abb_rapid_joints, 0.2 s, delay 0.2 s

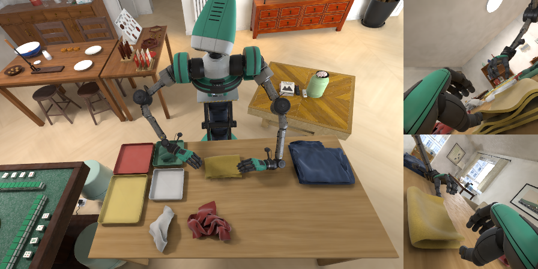R joints 43 64 -69 97 -17 25 73, 488 -144 85, 30 51 -81, 40 70 59, 37, tips 15 21 124, 21 72 125, 4 73 126, -13 73 122, -28 75 109. L joints 57 33 -91 42 14 79 48, 520 113 66, 15 -87 -47, -8 47 -88, 40, tips 15 -19 125, 21 -74 126, 4 -75 125, -13 -75 121, -28 -77 109. Torso joints 289. Base. Camera 1064 -17 1108, -61 -8 -79, -1 100 -9
T_ROB_R: MoveAbsJ [43.2,63.6,-68.5,97.1,-17.2,24.7,73.0], vmax, fine, tool0;
T_ROB_R: g_MoveTo 36.7;
T_ROB_R: Set_thumb [15.1,20.8,124.5];
T_ROB_R: Set_index [21.2,72.2,125.3];
T_ROB_R: Set_middle [4.4,72.9,125.5];
T_ROB_R: Set_ring [-12.8,73.2,121.5];
T_ROB_R: Set_little [-27.5,75.0,108.9];
T_ROB_L: MoveAbsJ [56.9,33.1,-91.2,42.3,14.3,78.9,48.5], vmax, fine, tool0;
T_ROB_L: g_MoveTo 40.3;
T_ROB_L: Set_thumb [15.3,-19.2,124.6];
T_ROB_L: Set_index [21.2,-74.4,125.5];
T_ROB_L: Set_middle [4.0,-74.6,125.3];
T_ROB_L: Set_ring [-12.6,-74.6,121.4];
T_ROB_L: Set_little [-27.5,-76.9,109.2];
Set_torso [289.1];
Set_base [0.0,0.0,0.0];

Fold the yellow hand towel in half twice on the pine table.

T_ROB_R: Set_thumb [15.1,20.9,124.5];
T_ROB_R: Set_index [21.1,72.7,125.3];
T_ROB_R: Set_middle [4.0,73.7,126.2];
T_ROB_R: Set_ring [-12.8,73.0,121.1];
T_ROB_R: Set_little [-27.8,74.4,109.2];
T_ROB_L: MoveAbsJ [56.4,31.9,-90.8,40.3,14.6,80.3,48.1], vmax, fine, tool0;
T_ROB_L: Set_thumb [15.5,-19.3,124.7];
T_ROB_L: Set_index [21.1,-73.7,125.9];
T_ROB_L: Set_middle [3.8,-74.9,124.7];
T_ROB_L: Set_little [-27.5,-77.1,109.2];
Set_base [0.1,0.1,0.0];
